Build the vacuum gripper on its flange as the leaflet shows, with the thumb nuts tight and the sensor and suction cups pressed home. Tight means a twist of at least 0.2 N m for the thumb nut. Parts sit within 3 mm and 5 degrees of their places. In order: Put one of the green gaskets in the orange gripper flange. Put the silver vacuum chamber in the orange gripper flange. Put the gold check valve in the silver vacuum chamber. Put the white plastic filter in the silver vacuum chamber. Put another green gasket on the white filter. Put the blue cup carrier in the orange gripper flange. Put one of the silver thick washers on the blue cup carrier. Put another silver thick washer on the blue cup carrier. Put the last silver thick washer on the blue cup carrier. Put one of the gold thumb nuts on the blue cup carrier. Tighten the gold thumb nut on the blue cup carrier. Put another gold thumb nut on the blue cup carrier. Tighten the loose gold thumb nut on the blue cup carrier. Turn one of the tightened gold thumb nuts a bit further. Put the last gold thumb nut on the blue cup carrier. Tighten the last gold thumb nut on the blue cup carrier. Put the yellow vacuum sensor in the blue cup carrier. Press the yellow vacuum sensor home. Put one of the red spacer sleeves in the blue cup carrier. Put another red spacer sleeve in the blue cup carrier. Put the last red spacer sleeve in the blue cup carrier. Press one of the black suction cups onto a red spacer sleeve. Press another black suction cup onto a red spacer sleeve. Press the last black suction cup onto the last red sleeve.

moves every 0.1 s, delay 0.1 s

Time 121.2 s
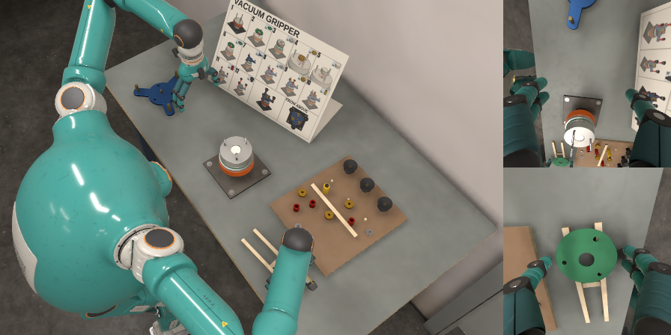C560 R523817356500600500420500440105t500438646i512561647m488561647e497735289 L458779480500600500577500564116t500567645i512434647m488434646e398725525

Rt500507500i500494500m500495500
R500501499t500494499i500504499m500503499
Rm500503499
hold
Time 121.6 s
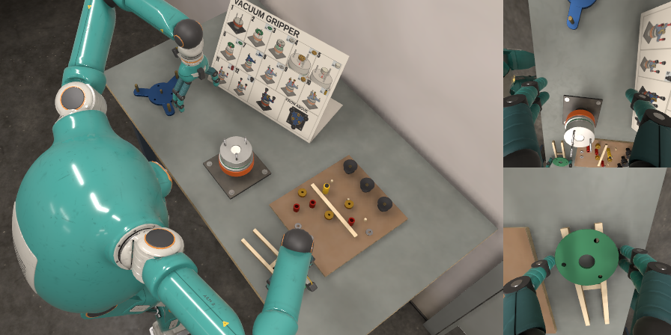C560 R523818356500600500420500440097t500443646i512557647m488557647e497736290 L458779480500600500577500564116t500567645i512434647m488434646e398725525

hold
Rt500507500i500495500m500496500
Ri500490500
Rt500505500i500495500m500495500
Ri500495500m500495500
